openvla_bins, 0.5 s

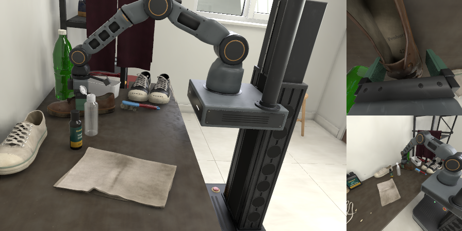R -368 -53 1108, -13 91 40, 30 42 -85, 94. Camera 498, 12 -90 -41

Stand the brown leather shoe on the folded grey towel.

151 128 143 132 102 115 254
